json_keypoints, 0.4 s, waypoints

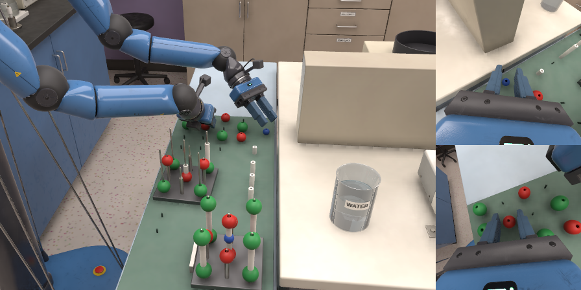R 506 219 38, 9 70 -71, 99 -13 0, 37. L 688 220 63, 65 -50 -57, -61 -79 0, 29. Base. Camera 752 -860 714, -16 81 -57, 98 18 -2
{"right": {"points": [494.6, 134.7, 122.6, 477.4, 222.5, 37.7, 533.8, 215.1, 37.7]}, "left": {"points": [609.5, 280.4, 132.0, 672.6, 200.9, 63.5, 702.4, 239.7, 63.5]}, "base": [0.0, 0.0, 0.000]}

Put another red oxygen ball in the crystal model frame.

{"right": {"points": [495.0, 135.3, 115.1, 485.8, 222.1, 30.2, 526.4, 216.7, 30.2]}, "left": {"points": [609.4, 280.4, 132.0, 672.6, 200.9, 63.5, 702.4, 239.7, 63.5]}, "base": [0.0, 0.1, 0.000]}
